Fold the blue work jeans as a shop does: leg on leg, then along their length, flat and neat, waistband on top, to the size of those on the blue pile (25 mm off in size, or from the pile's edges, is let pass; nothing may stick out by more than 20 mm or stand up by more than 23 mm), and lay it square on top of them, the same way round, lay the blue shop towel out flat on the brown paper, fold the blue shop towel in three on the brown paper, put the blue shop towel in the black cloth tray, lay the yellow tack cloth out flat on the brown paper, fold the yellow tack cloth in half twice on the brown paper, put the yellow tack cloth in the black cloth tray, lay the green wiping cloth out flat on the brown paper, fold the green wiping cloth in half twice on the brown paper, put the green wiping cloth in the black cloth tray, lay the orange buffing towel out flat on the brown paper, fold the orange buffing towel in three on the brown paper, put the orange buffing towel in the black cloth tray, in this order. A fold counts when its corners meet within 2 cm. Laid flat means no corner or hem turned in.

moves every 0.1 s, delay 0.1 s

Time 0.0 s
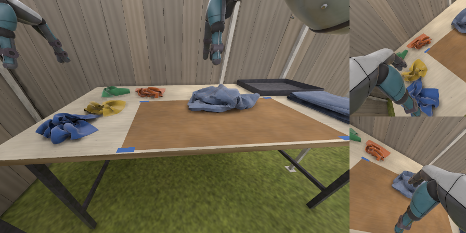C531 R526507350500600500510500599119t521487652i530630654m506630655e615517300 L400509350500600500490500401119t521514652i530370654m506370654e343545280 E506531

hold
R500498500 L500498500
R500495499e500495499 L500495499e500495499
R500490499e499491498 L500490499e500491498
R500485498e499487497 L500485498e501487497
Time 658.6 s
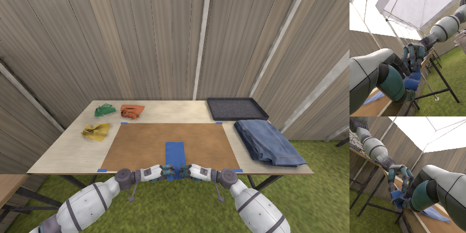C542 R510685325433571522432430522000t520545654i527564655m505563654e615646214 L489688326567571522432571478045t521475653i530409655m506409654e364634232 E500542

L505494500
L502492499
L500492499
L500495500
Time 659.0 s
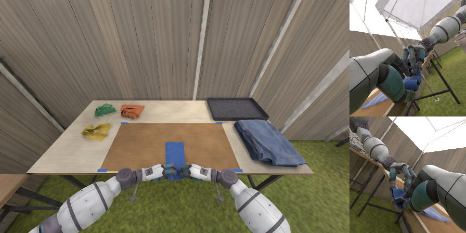C542 R510684325433571522432430522000t520545654i527564655m505563654e615646214 L491685326567571522432571478045t521475653i530409655m506409654e364634233 E500542

hold
L500500500
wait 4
L500500501
hold
hold
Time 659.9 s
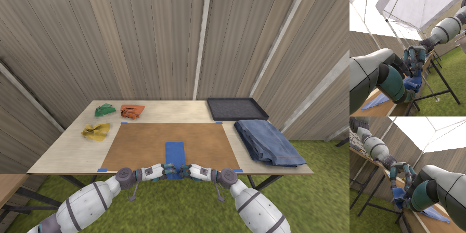C542 R510684325433571522432430522000t520545654i527564655m505563654e615646214 L491684326567571522433571479045t521475653i530409655m506409654e363633233 E500542

hold
L496503500501500497500t500503500i500497500m500497500
L491506500502501494500t500506500i500494500m500494500
L490507499502501492500t500509500i500491500m500491500
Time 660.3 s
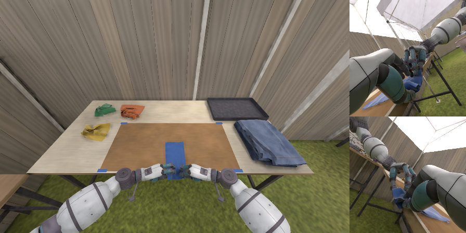C542 R510684325433571522432430522000t520545654i527564655m505563654e615646214 L490685326569569522435573479048t521476653i530408655m506408654e364634231 E500542

L490506500502501492500t500511500i500489500m500490500e514512486
L491507500502501492500t500509500m500492500
L492507500503501492500
L496507499503501491500
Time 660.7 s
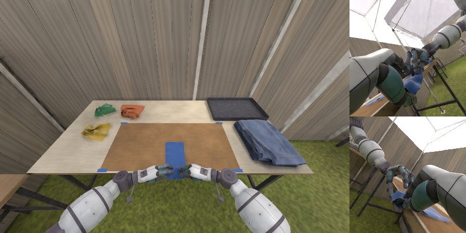C542 R510684325433571522432430522000t520545654i527564655m505563654e616646214 L486687326578559523444581483071t521488653i530396655m506397654e371640225 E500542

L499506500503501490500
L501507499502502490500e529519492
L502506499502502491500
L502504500502501495500
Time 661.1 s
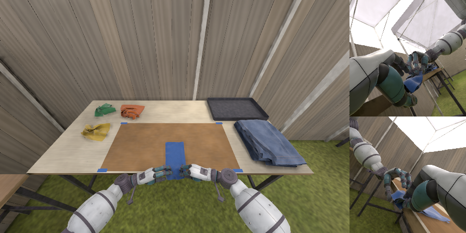C542 R510684325433571522432430522000t520545654i527564655m505563654e616646214 L485689325586545523456589488073t521489653i530396655m506396654e381647221 E500542

hold
hold
hold
L504500500
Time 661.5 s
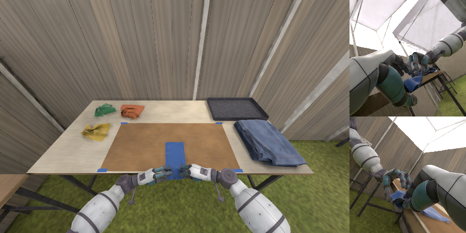C542 R510684325433571522432430522000t520545654i527564655m505563654e616646214 L486690326587542524459591489073t521489653i530396655m506396654e385649221 E500542

L509500500
L511500500
L511499500
L511499501
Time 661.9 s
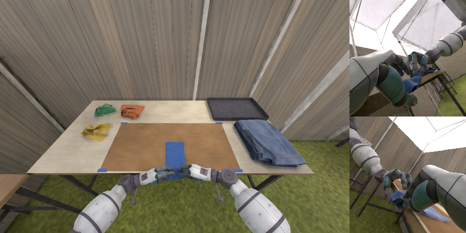C542 R510684325433571522432430522000t520545654i527564655m505563654e615646214 L489690326587543524459590489073t521489653i530396655m506396654e386650221 E500542

L510499501
L506495500
L503492500
L500491500
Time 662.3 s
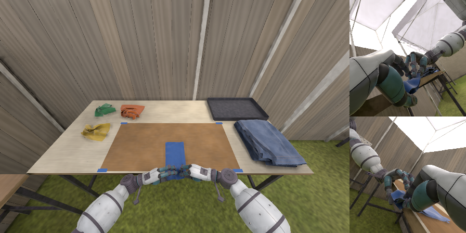C542 R510684325433571522432430522000t520545654i527564655m505563654e615646214 L493688326587543524459590489073t521489653i530396655m506396654e388651221 E500542

L499490500
L500489500e493496502
L500490500
L500490501
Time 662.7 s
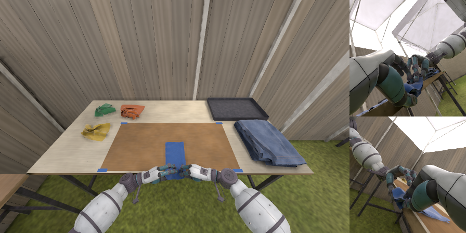C542 R510684325433571522432430522000t520545654i527564655m505563654e616646214 L493684326587543524458590489073t521489653i530396655m506396654e386650221 E500542

L500490500
L500493500500500499500
hold
hold
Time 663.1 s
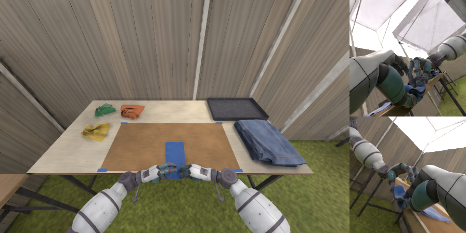C542 R510685325433571522433430522000t520545654i527564655m505563654e615646214 L493680326587542524459591489073t521489653i530396655m506396654e384649221 E500542

L499501500t500496500i500501500m500502500
Lt500493500i500504500m500505500
L498502499
L498502499t500495500i500504500m500505500
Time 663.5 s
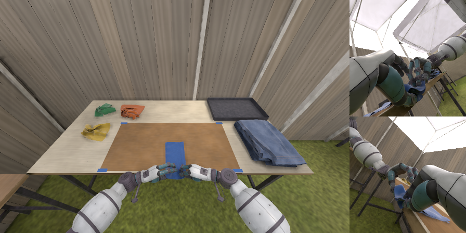C542 R510685325433571522432430522000t520545654i527564655m505563654e615646214 L492681326588542524459591489066t521485653i530398655m506399655e384649221 E500542

L498502500t500497500i500505500m500505500
L499502500t500497500i500505500m500505500
L498502500t500497500i500505500m500505500
L498502499t500496500i500506500m500505500
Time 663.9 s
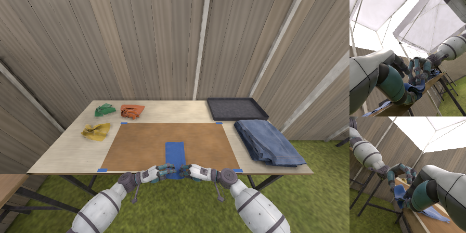C542 R510685325433571522432430522000t520545654i527564655m505563654e615646214 L492682326588542524459591489056t521481653i530404655m506405655e384649220 E500542

L498502499t500496500i500506500m500505500
L498502500t500496500i500506500m500505500
L498502500t500496500i500506500m499505500
L498502500t500496500i500506500m499505500
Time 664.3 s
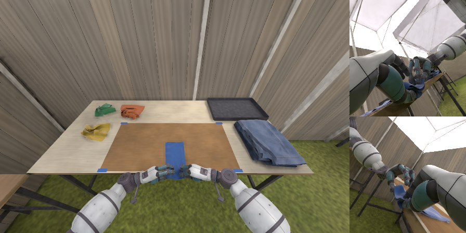C542 R510685325433571522432430522000t520545654i527564655m505563654e615646214 L491682326588542524459591489045t521476654i530411655m506411655e384649220 E500542

L498503499t500495500i500507500m500505500
Lt500495500i500507500m500505500
L499502499t500495500i500507500m500505500
L499502500t500495500i500507500m500505500
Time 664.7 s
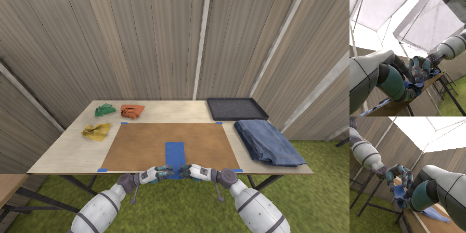C542 R510685325433571522432430522000t520545654i527564655m505563654e615646214 L490683325588542524459591489033t522471654i530419655m506417655e385649220 E500542

L498502500t500494500i500507500m500505500
L498501500t500494500i500507500m500505500
Lt500494500i500507500m500505500
L500501500t500494500i500507500m500505500
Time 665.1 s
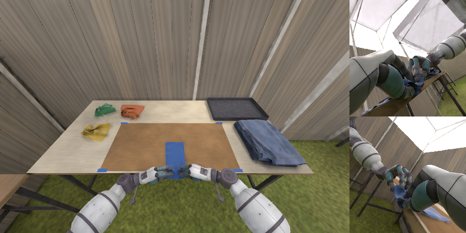C542 R510685325433571522432430522000t520545654i527564655m505563654e615646214 L489684325588542524459591489019t522464654i530427655m506423655e385649219 E500542

Lt499494500i500507500m500505500
Lt499494500i500508499m500505500
Lt500494500i500507499m500505500
Lt500494500i500505499m500506500
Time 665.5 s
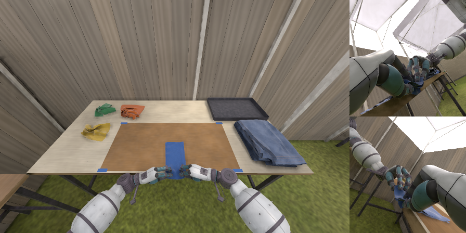C542 R510685325433571522432430522000t520545654i527564655m505563654e615646214 L489684325588542524459591489005t521458654i530436655m506429655e385649219 E500542

Lt500493499m500506499
Lt500492499m500506499
Lt500496499m500506500
Lm500506500
